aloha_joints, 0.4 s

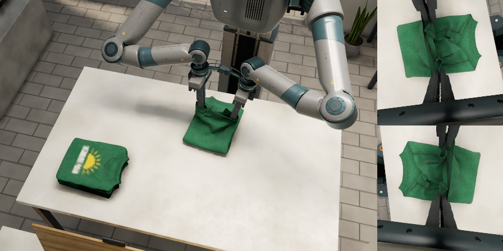R joints 49 29 -82 140 45 -102 11, 368 -64 100, 16 12 -98, 99 -2 16, 4. L joints 77 28 -114 140 47 -79 30, 363 77 95, 15 -12 -98, -99 -2 -15, 4. Torso joints 809. Base. Camera 1282 241 1405, -51 -20 -84, -37 93 0
[1.336, 0.481, -1.995, 2.452, 0.824, -1.386, 0.532, 0.03, 0.859, 0.514, -1.438, 2.437, 0.789, -1.776, 0.185, 0.03, 0.809, 0.000, 0.000, 0.000]

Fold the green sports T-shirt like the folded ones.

[1.155, 0.407, -2.118, 2.509, 0.533, -1.553, 0.691, 0.04, 0.720, 0.503, -1.602, 2.494, 0.497, -1.810, 0.248, 0.04, 0.809, 0.000, 0.000, 0.000]
